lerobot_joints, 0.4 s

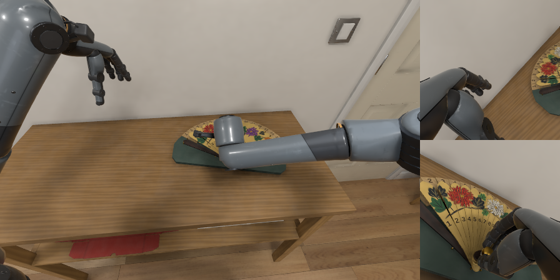R joints 86 39 -99 106 45 -73 111, 585 10 79, 2 -1 -100, 98 -19 3, 10, tips 20 34 124, 25 62 124, 6 60 123, -13 40 67. L joints 31 63 7 126 64 -106 38, 516 319 345, 0 0 -100, -100 0 0, 96, tips 17 13 122, 29 -106 123, 6 -107 125, -18 -107 121. Torso joints 647. Base. Head 8 45. Camera 131 12 584, 69 10 -71, 14 -99 0
{"right_j1.pos": 85.9, "right_j2.pos": 38.6, "right_j3.pos": -98.9, "right_j4.pos": 106.0, "right_j5.pos": 44.6, "right_j6.pos": -73.4, "right_j7.pos": 110.7, "right_grip.pos": 11, "right_thumb_x.pos": 20.0, "right_thumb_y.pos": 33.9, "right_thumb_z.pos": 123.9, "right_index_x.pos": 24.9, "right_index_y.pos": 61.9, "right_index_z.pos": 124.4, "right_middle_x.pos": 5.6, "right_middle_y.pos": 59.7, "right_middle_z.pos": 123.4, "right_ring_x.pos": -13.1, "right_ring_y.pos": 40.4, "right_ring_z.pos": 66.6, "left_j1.pos": 30.6, "left_j2.pos": 62.5, "left_j3.pos": 6.7, "left_j4.pos": 126.5, "left_j5.pos": 63.7, "left_j6.pos": -106.3, "left_j7.pos": 37.6, "left_grip.pos": 100, "left_thumb_x.pos": 16.8, "left_thumb_y.pos": 12.6, "left_thumb_z.pos": 122.0, "left_index_x.pos": 29.1, "left_index_y.pos": -106.0, "left_index_z.pos": 123.5, "left_middle_x.pos": 5.6, "left_middle_y.pos": -106.9, "left_middle_z.pos": 124.6, "left_ring_x.pos": -18.0, "left_ring_y.pos": -107.0, "left_ring_z.pos": 121.0, "t1.pos": 646.8, "forward.pos": 0.0, "left.pos": 0.0, "turn_left.pos": 0.0, "pan.pos": 8.3, "tilt.pos": 45.4}

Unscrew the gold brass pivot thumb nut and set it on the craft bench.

{"right_j1.pos": 86.6, "right_j2.pos": 47.0, "right_j3.pos": -102.0, "right_j4.pos": 109.4, "right_j5.pos": 40.4, "right_j6.pos": -51.4, "right_j7.pos": 88.4, "right_grip.pos": 0, "right_thumb_x.pos": 20.3, "right_thumb_y.pos": 42.7, "right_thumb_z.pos": 121.3, "right_index_x.pos": 24.0, "right_index_y.pos": 56.0, "right_index_z.pos": 122.6, "right_middle_x.pos": 5.6, "right_middle_y.pos": 56.2, "right_middle_z.pos": 121.7, "right_ring_x.pos": -13.3, "right_ring_y.pos": 40.5, "right_ring_z.pos": 66.0, "left_j1.pos": 31.1, "left_j2.pos": 62.4, "left_j3.pos": 6.7, "left_j4.pos": 126.3, "left_j5.pos": 63.7, "left_j6.pos": -106.7, "left_j7.pos": 37.5, "left_grip.pos": 100, "left_thumb_x.pos": 16.8, "left_thumb_y.pos": 12.6, "left_thumb_z.pos": 122.0, "left_index_x.pos": 29.1, "left_index_y.pos": -106.0, "left_index_z.pos": 123.5, "left_middle_x.pos": 5.6, "left_middle_y.pos": -106.9, "left_middle_z.pos": 124.6, "left_ring_x.pos": -18.0, "left_ring_y.pos": -107.0, "left_ring_z.pos": 121.0, "t1.pos": 644.3, "forward.pos": 0.0, "left.pos": 0.0, "turn_left.pos": 0.0, "pan.pos": 8.3, "tilt.pos": 45.3}
